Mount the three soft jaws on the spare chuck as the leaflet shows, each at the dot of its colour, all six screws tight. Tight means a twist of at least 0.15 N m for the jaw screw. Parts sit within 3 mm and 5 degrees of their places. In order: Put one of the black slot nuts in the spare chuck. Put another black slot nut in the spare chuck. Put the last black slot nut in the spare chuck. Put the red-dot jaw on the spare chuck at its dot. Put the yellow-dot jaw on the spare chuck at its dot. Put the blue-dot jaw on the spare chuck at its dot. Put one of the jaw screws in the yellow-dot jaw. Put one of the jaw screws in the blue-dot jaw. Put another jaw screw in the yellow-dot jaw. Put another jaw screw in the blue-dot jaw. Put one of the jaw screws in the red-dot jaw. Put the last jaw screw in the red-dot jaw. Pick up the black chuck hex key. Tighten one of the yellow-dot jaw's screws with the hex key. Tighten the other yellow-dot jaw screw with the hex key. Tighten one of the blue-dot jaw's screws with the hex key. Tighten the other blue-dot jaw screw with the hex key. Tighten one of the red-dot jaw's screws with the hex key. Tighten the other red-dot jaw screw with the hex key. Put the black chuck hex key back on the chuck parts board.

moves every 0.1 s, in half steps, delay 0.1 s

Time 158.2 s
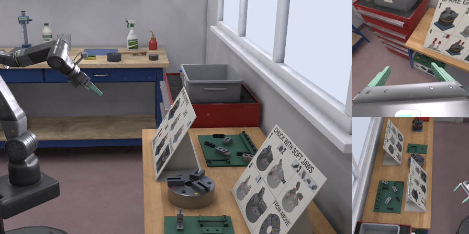C519 R418640721555573540558500419110e297603727

hold
R500498502
R500490502e500490500
R500482500e500480500
R500474500e500472500
R500466502e500466500
R500456502e500460500
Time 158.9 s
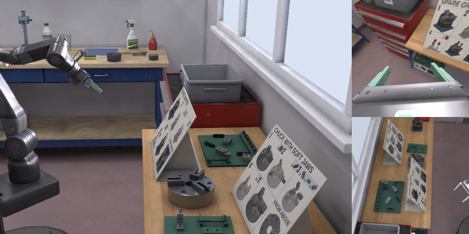C519 R418636721555573540558500419110e297598727

R500450500e500458500
R500450500e500458500
R500456502e500458500
R500460502e500458500
R500460500e500458500
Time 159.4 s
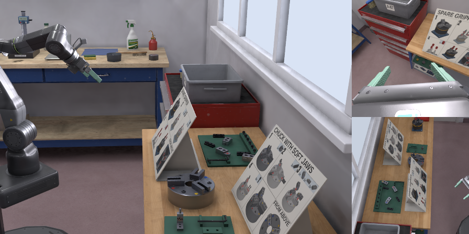C519 R418624721555573540558500419110e297588727

R500458500e500458500
R500456502e500458500
R500456502e500458500
R500458502e500458500
R500458500e500458500
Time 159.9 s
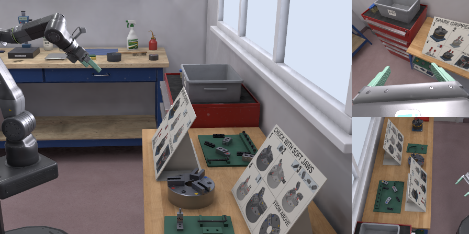C519 R418611721555573540558500419110e297575727

R500460500e500458500
R500458502e500458500
R500460502e500458500
R500458502e500458500
R500456500e500458500
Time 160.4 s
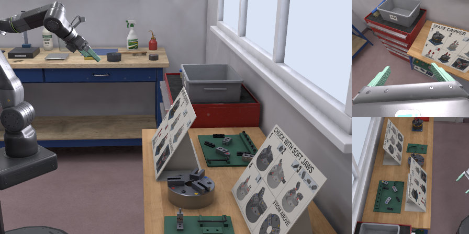C519 R418601721555573540558500419110e297566727

R500456500e500458500
R502458502e500458500
R502460502e500458500
R500460502e500458500
R500458500e500458500
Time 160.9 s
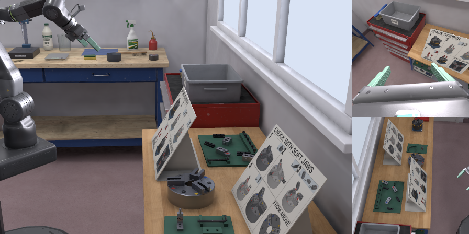C519 R418588721555573540558500419110e297552727

R500460500e500458500
R500460502e500458500
R500458502e500458500
R500462502e500458500
R500470502e498458500
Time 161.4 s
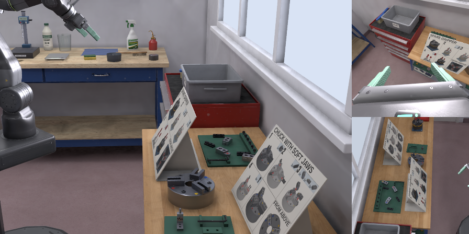C519 R418577721555573540558500419110e297540727

R500480502e498470500
R500488500e500486500
hold
hold
hold
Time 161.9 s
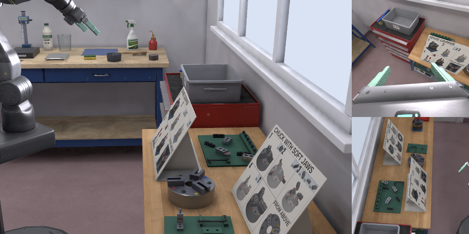C519 R418573721555573540558500419110e297536727

hold
B501498498
B503493492
R502500502 B507484482
B510475471
B513467462
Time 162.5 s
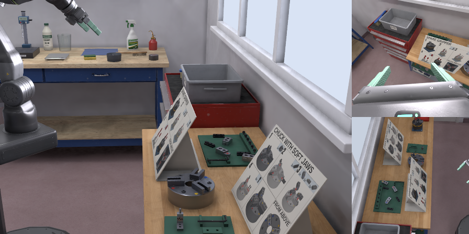C519 R424573714558573537554500416110e304536726

B516459453
B519452445
B521446439
B522442434
B523438430
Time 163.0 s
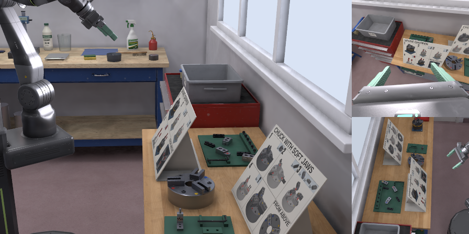C519 R449573680564573524535500406110e333536717

B523436427
B523435426
B523436427
B523438429
B522441433
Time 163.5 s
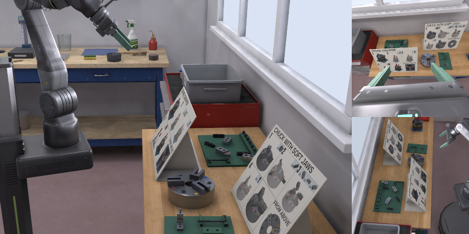C519 R469574629568573506508500400110e368536697

B521445438
B519451444
B517458451
B514465459
B511473469
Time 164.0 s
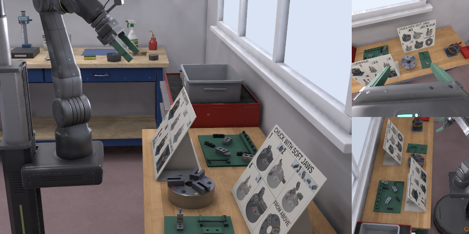C519 R474574592568573493490500401110e386536679

B507482479
B504491489
hold
hold
hold
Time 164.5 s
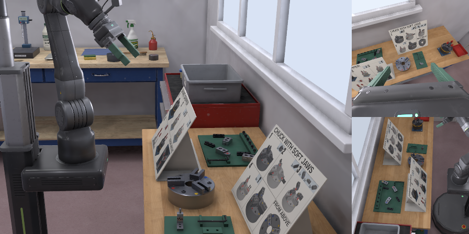C519 R474573582567573489484500401110e392536672

hold
hold
E510509
E535530
E568560
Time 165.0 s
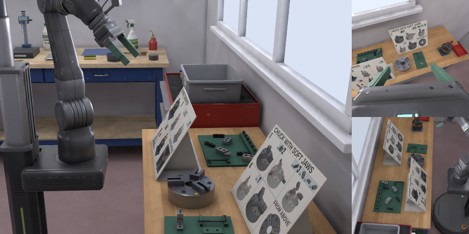C519 R474573582567573489484500401110e392536671

E600587
E620605
E624608
E610596
E580570
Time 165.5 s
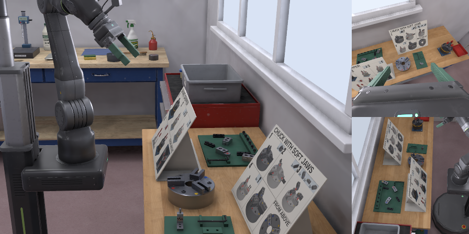C519 R474573582567573489484500401110e392536671

hold
hold
hold
hold
hold
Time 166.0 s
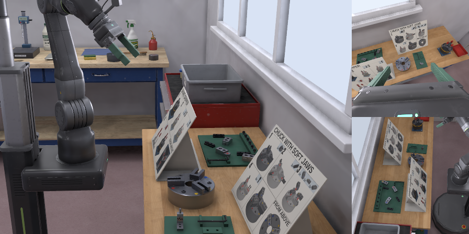C519 R474573582567573489484500401110e392536671

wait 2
R513516521502492500500
R528534543502482502500
R545554565502472500500
R555566580503466496500
R560574587503462494500
R562574591503458492500
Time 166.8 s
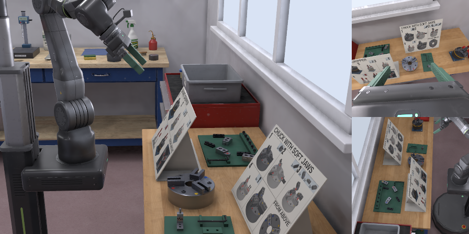C519 R483584595569573503503502400110e389537669

R562576593503458490500
R560576591501462490500
R560576591501464490500
R560576591503464490500
R560576591503466492500
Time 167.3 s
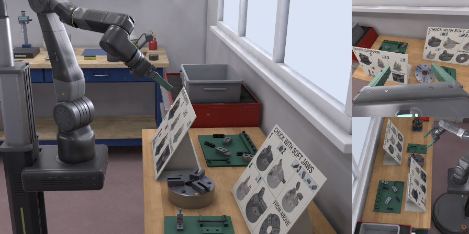C519 R499605619568567529539501408110e391534658

R560576591501468494500
R558576589501472494500
R558578587499474496500
R557576585500474498500
R555572582500476500500
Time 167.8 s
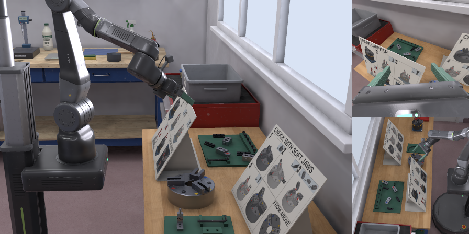C519 R517627645560563550565498424110e417532644

R545560567500482502500
R531544550501486504500
R516522526
hold
R498498500500500500500
